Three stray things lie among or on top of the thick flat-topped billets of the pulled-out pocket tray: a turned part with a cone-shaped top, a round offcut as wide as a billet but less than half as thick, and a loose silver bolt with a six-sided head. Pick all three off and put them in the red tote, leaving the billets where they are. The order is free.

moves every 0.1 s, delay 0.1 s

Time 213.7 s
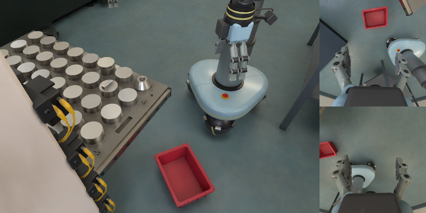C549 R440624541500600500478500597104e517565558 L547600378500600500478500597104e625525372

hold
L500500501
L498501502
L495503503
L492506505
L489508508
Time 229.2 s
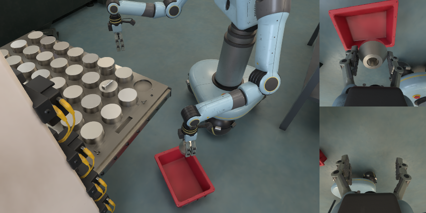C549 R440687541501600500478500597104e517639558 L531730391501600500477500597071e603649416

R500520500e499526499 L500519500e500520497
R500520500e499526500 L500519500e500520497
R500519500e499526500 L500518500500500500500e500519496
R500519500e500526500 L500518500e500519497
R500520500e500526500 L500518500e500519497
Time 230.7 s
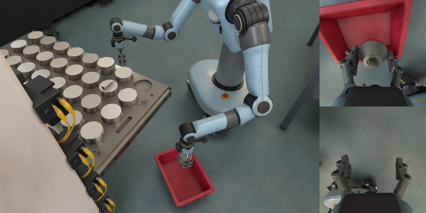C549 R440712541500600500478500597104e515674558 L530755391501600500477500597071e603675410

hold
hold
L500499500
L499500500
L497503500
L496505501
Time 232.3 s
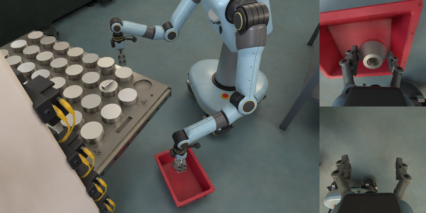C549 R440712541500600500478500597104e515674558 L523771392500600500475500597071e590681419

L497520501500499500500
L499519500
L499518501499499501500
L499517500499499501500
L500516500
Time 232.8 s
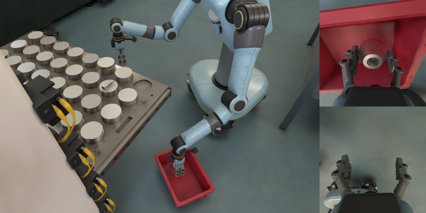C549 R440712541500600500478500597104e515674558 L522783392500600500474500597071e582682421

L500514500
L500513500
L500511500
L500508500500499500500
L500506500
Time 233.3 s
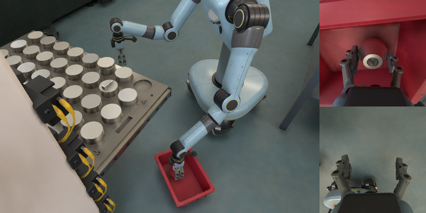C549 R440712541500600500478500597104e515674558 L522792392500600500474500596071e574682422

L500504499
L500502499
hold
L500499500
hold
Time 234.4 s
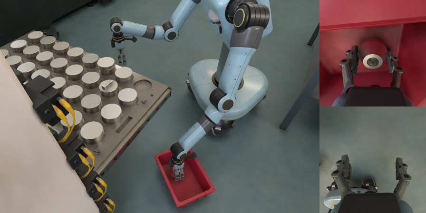C549 R440712541500600500478500597104e515674558 L522794392500600500473500596073e569681422

hold
L500500500
hold
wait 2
L500496500
L500492500
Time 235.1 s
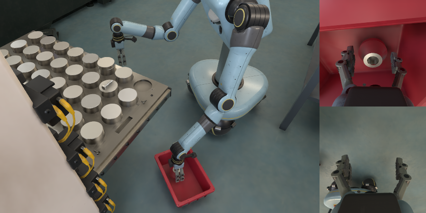C549 R440712541500600500478500597104e515674558 L522794392500600500473500596087e570681422

L501486499
L501480499500501500500
L503473499
L504467499500501500500
L506464499500501500500
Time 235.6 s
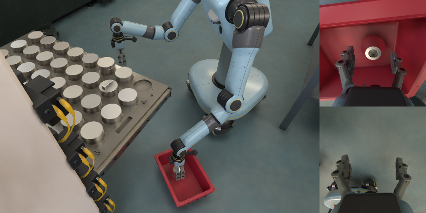C549 R440712541500600500478500597104e515674558 L522786392500600500474500596087e580682422

L508462498
L509462498501501500500
L509462498501502500500
L508463498
L507465498
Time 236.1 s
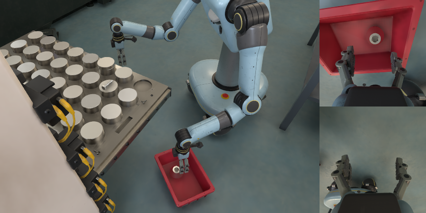C549 R440712541500600500478500597104e515674558 L526765391500600499476501597087e597679416

L505470498501501500500
L503476498
L502483499501501499500
L500489499
hold
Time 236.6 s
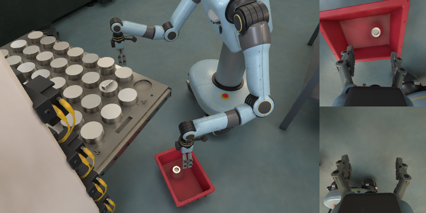C549 R440712541500600500478500597104e515674558 L529751390500600500477500597087e604674409

hold
L500499500
L500499500
hold
hold
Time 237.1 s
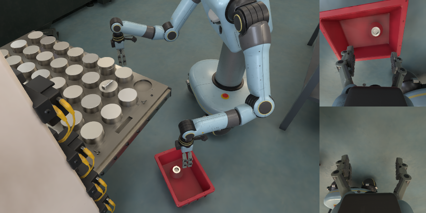C549 R440712541500600500478500597104e515674558 L529750390500600500478500597087e604674408

R500497500 L500498500
R499491500e500492500 L499493500499500501500e501494501
R499483500500500501500e500483500 L498485499e500488503
R499476500e501476501 L498478499500500501500e499482503
R500474500e501474500 L499475500e500480501
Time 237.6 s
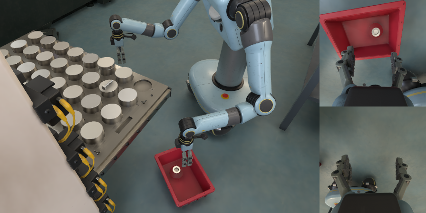C549 R439707541499600500478500597104e515671558 L528745390499600499478500597087e604671408

R500473500e500474500 L500473500e501480501
R500476500500500500500e501475501 L500476500e501481502
R500478500e502475501 L500479500e500482503
R500481500e502475501 L500481501e499482505
R500479500e502475501 L501479500e500481504
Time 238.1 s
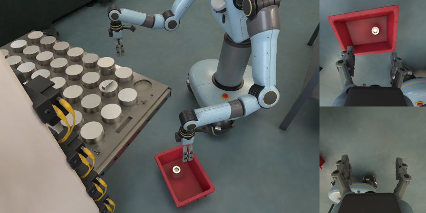C549 R439694541499600500478500597104e515657558 L528732390499600500478500597087e604661409

R501479500e502475501 L501479500e500481503
R501479500e502475501 L501480500e500481504
R501481500e502475501 L501480501e499481505
R501480500e502474501 L501479500e500481504
R501480500e502474501 L501480500e499481504
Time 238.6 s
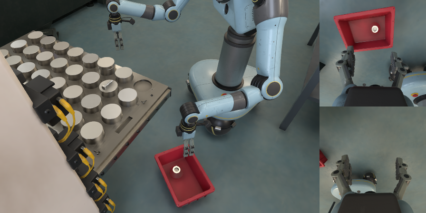C549 R439683541499600500478500597104e516643558 L528721390499600500478500597087e604650411

R501483500e502474501 L502482501e499481505
R501488501500500499500e502474501 L502487501500500499500e497482507
Re501484501 L502494501e498489505
R501499500
L501500500
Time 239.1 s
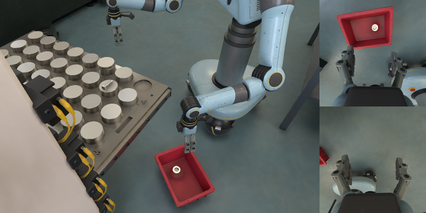C549 R440677541500600500478500597104e516630558 L529715390500600500478500597087e603641414

hold
hold
hold
L500497500
L500494500
L500489500499500501500
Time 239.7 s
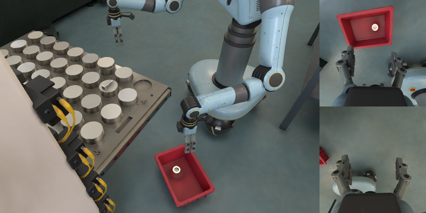C549 R440677541500600500478500597104e517631558 L529715390500600500478500597087e603641413

L499484500499500502500
L499479500499500503500
L499476501499500503500
L499471500499500504500
L498467499499500505500
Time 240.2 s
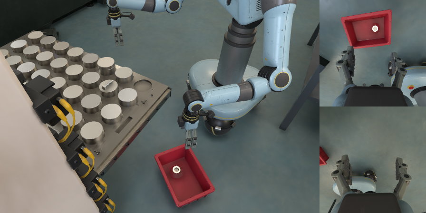C549 R440677541500600500478500597104e516631558 L529706390496600498477501597087e608639410

L498464499498500506500
L497462500498500506500
L497460500498500507500
L495459500497500508500
L492459502496500509500
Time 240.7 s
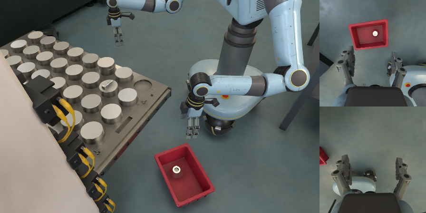C549 R440677541500600500478500597104e516631558 L527687390485599493477503597087e615629398

L490460505496500509500
L487461507497501510500
L486461508497501510500
L483460511496500510500
L479461513496500509500
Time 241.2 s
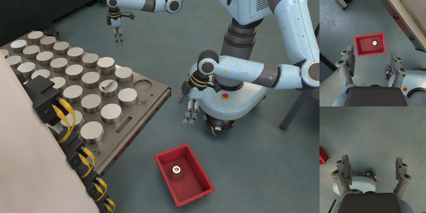C549 R440677541500600500478500597104e516631558 L522665393468594487477506597087e618615386

L475465516498500508500
L471471520499500506500
L468477523500500503500
L465482525502501502500
L464486527503501502500
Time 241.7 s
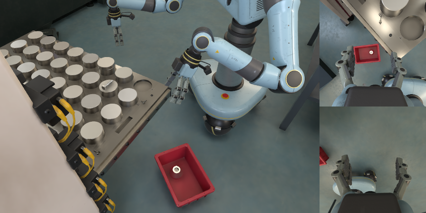C549 R440677541500600500478500597104e517631558 L508648402457589483476507597087e604631398

L464489529
L463491530502501501500
L462492531503501501500
L462493530
L463495530
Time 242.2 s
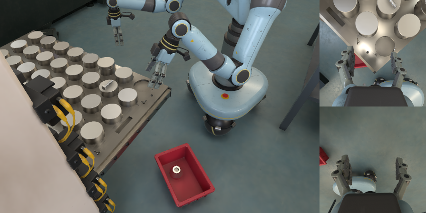C549 R440677541500600500478500597104e517631558 L488643417455588489478501597087e574644429

L463497528501500499500
L463499527501500498500
L463501526501500495500
L465502525501500493500
L467501524502500491500
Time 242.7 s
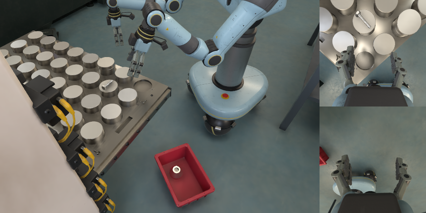C549 R440677541500600500478500597104e517631558 L468642432459591491478500598087e553639453

L469501523502500489500
L471501521503500489500
L473502519503500489500
L476502517503500489500
L478501515503500489500
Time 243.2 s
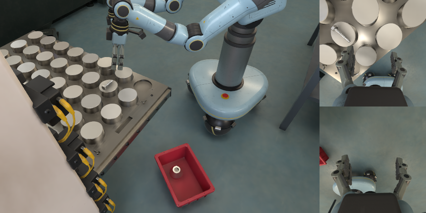C549 R440677541500600500478500597104e517631558 L452643443478597495478500598087e534623458

L481500512502499491500
L484501510502499492500
L488501508502500493500
L490500505502500495500
L494500503502500497500
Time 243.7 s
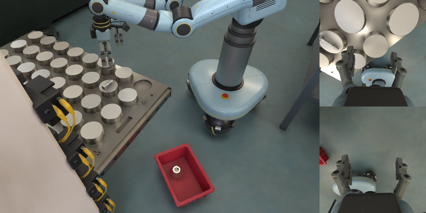C549 R440677541500600500478500597104e517631558 L442644450496600498478501598087e521606456

L497500501501500498500
hold
L500499500
hold
hold
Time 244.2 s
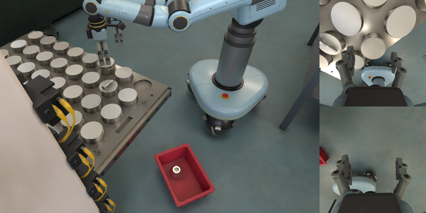C549 R440677541500600500478500597104e517631558 L440644451500600500478500598087e519600455

L500501501
L500503501
L500506501
L500508501
L500510500
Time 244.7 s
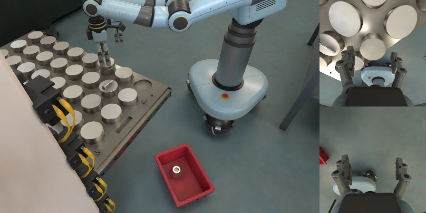C549 R440677541500600500478500597104e516631558 L440646452500600500478500598087e519600455

L500511500500499500500
L500511500
L500509501
L500506500
L500504500
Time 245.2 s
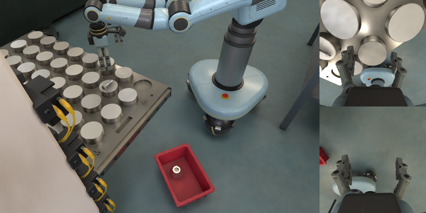C549 R440677541500600500478500597104e517631558 L440651452500600500477500597087e519601455

hold
hold
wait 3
L501499501
hold
L501499500
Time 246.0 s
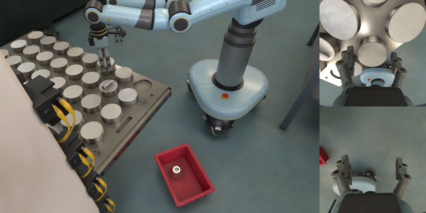C549 R440677541500600500478500597104e517631558 L440652452500600500477500597087e519601455

hold
hold
L500499500500500500460
L500499500500500500460
L500499500500500500460
L501499500500500500460
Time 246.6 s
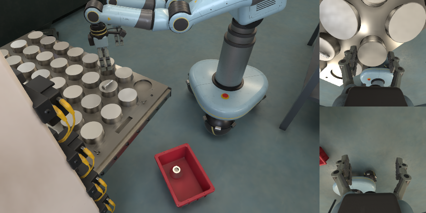C549 R440677541500600500478500597104e517631558 L440652452500600500477500597072e519601455

L501499500500500500490
L500499500500500500490
L500499500500500500490
hold
hold
hold
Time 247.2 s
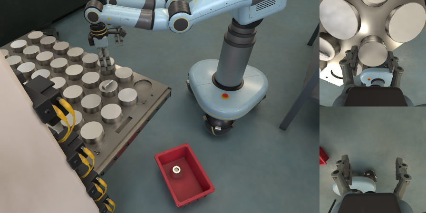C549 R440677541500600500478500597104e517631558 L440652452500600500477500597072e519601455

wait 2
L500498500
L500496500
L500492500
L501489500
L501487501
L501487501
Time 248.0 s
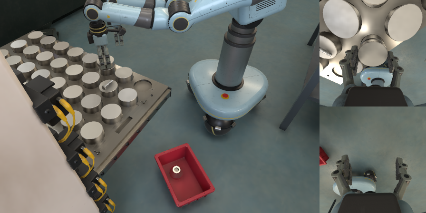C549 R440677541500600500478500597104e517631558 L440649452500600500477500597072e519601455

L500487501
L500489501
L500491500
L501494500
L501496500
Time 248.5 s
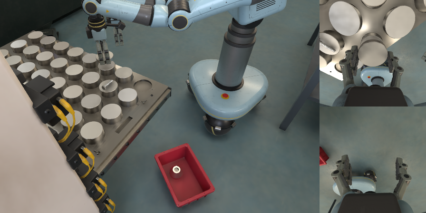C549 R440677541500600500478500597104e516631558 L440644452500600500477500597072e518600455

hold
hold
L501499499500500501500
L502498498500500502500
L505498497499500503500
L507498496499500504500
